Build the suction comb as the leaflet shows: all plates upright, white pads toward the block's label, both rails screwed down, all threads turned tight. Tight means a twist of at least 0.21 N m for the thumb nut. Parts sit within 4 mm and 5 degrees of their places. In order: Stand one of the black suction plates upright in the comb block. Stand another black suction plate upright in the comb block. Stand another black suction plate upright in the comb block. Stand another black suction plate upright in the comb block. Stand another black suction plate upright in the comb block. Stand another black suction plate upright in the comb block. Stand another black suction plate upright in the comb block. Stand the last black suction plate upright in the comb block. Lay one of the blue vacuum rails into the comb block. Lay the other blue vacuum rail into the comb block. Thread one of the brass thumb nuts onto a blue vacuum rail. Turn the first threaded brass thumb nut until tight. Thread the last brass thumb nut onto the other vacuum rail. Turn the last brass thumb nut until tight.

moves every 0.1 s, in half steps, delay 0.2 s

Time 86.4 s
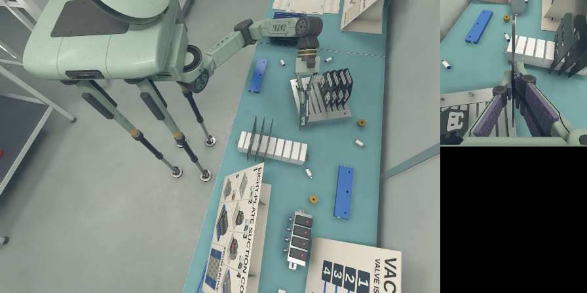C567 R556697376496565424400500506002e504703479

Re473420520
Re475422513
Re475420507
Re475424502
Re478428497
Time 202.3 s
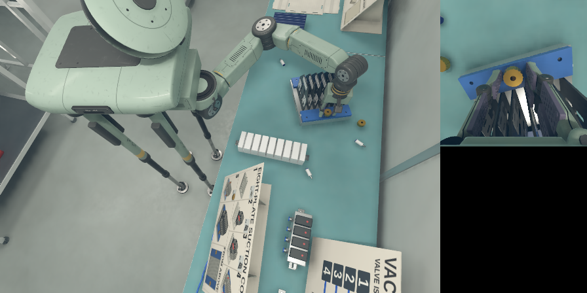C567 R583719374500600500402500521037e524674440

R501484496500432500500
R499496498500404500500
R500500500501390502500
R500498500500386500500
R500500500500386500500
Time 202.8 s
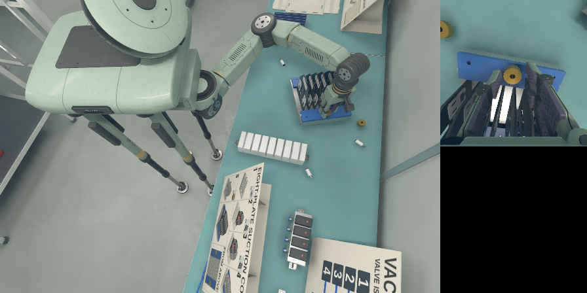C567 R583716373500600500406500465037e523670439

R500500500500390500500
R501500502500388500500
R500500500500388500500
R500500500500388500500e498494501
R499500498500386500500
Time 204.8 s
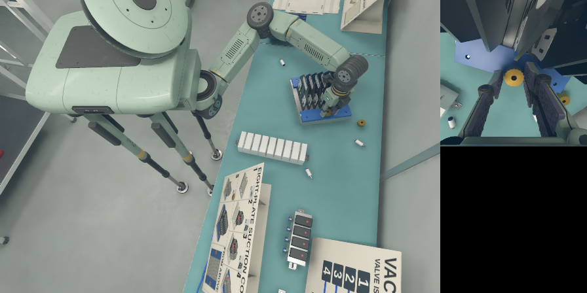C567 R583719374500600500592500539033e519657437

hold
hold
hold
R500500500500508500500
R500500500500546500493
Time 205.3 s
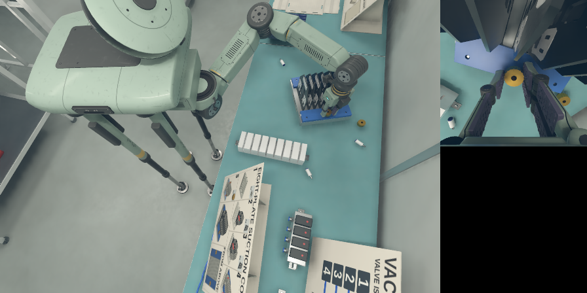C567 R583719374500600500592500539029e519657437

R500500500500588500504
R500500500500610500500
R500500500500614500500
R500500500500612500500
R500500500500614500500
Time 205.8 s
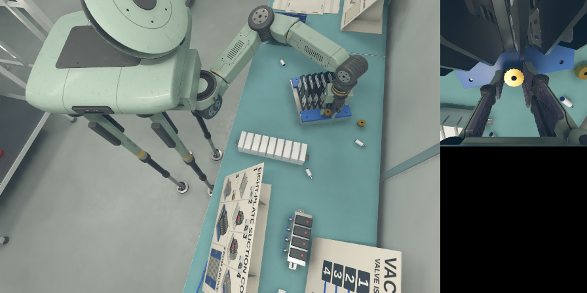C567 R583719374500600500599500486028e520661438

R500500500500616500500e510534505
R500500500500616500500
R500500500500614500500
R500500500500612500500
R500500500500612500500
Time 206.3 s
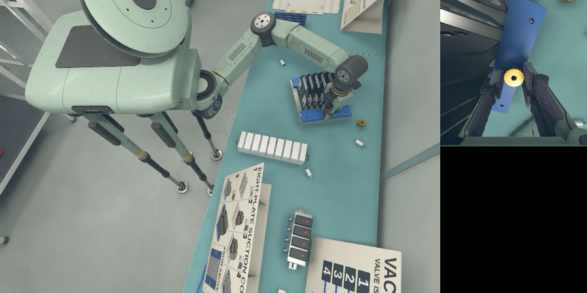C567 R583719374500600500528500404028e522669440

R500500500500614500500
R500500500500612500500e500498500
R500500500500614500500
R497500499500612500500
R497500499500612500500e502506499
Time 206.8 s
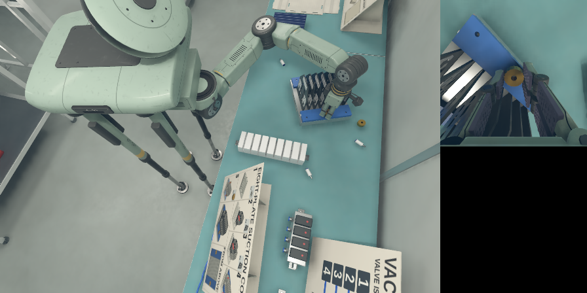C567 R584719374500600500439500421028e523673440

R497500499500612500500e497484499
R497500499500604500500
R498500501500566500500
hold
hold
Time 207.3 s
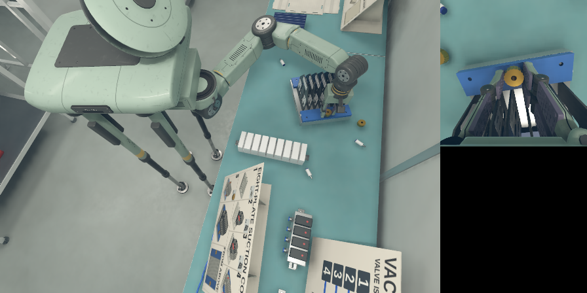C567 R584719374500600500401500516028e523673440

hold
R497500499500500500514
R497500499500500500509
hold
hold
R502494499500490500500
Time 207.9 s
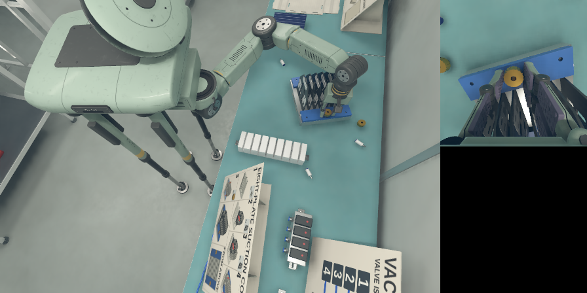C567 R583719374500600500402500522033e524673440

R501482497500474500500
R501480496500448500500
R499490498501416502500
R500498500501396502500
R500500500500386500500
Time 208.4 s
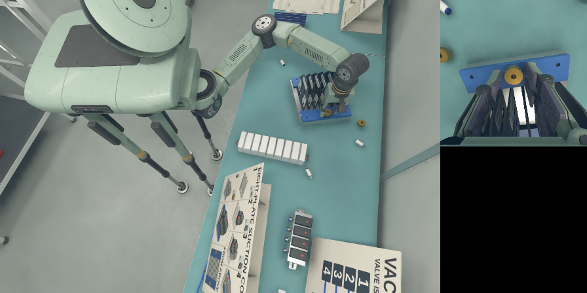C567 R583716373500600500400500502038e523671439

R501500502500386500500
R501500502500386500500
R500500500500386500500
R499498498500386500500
R500498500500384500500e495488498
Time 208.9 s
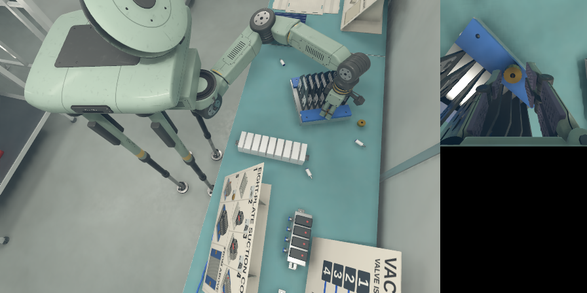C567 R584716373500600500445500416038e522664438

R500500500500388500500e497498499
R500502500500388500500e500502500
R500498500500386500500e501504502
R498498501500386500500
R498500501500388500500e500500500
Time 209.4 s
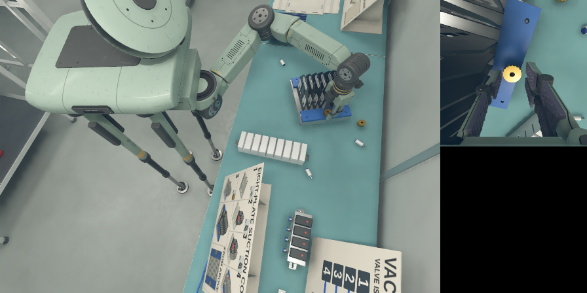C567 R584716373500600500544500410038e520660438

R499500498500388500500e502504499
R502500499500388500500
R501502502500402500500
R499504504500432500500
R499510504500454500500
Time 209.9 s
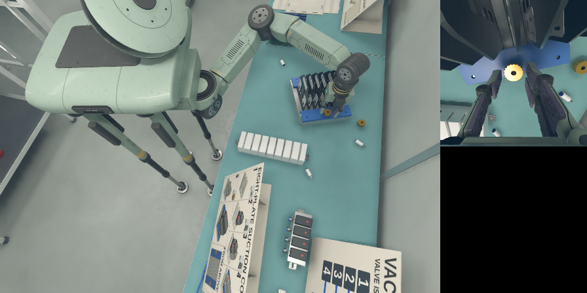C567 R583716373500600500600500494038e520659437

R501514502500464500500
R500514500500474500496
R500510500
hold
hold
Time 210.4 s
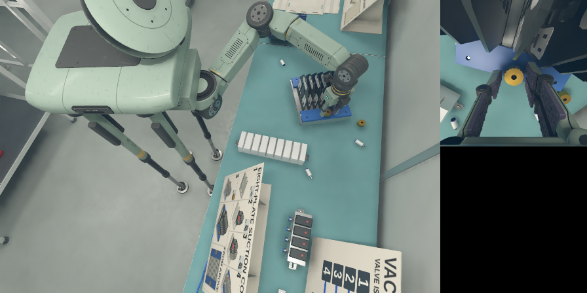C567 R583718374500600500593500538037e519656437

R500500500500500500492
hold
hold
hold
R500500500500508500500
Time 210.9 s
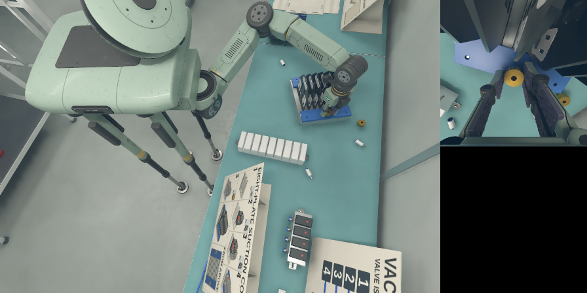C567 R583719374500600500592500539029e519656437

R500500500500546500500e506522506
R500500500500588500500
R501500502498610501500
R501500502498614501500
R500500500500614500500
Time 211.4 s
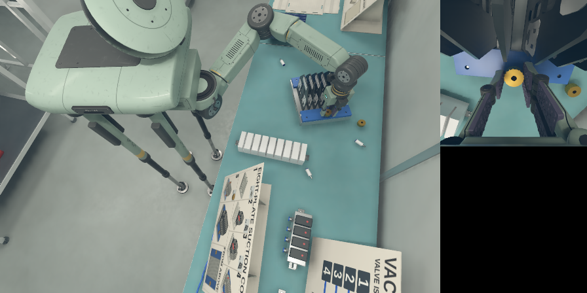C567 R583719374500600500600500507029e520659438

R500500500502612499500
R500500500500612500500
R498500501500612500500
R498500501500612500500
R498500501500614500500
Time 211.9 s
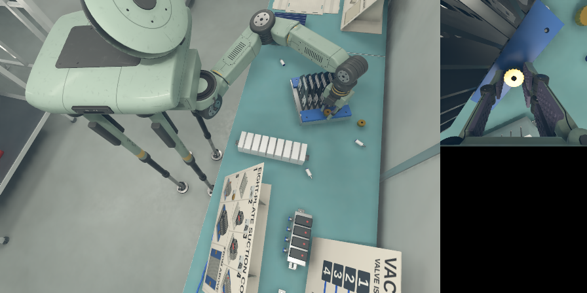C567 R584719374500600500556500417029e522667439

R498500501500614500500
R498500501500614500500e509530501
R498500501501612502500e504508499
R498500501501614502500e499490498
R498500501501614502500
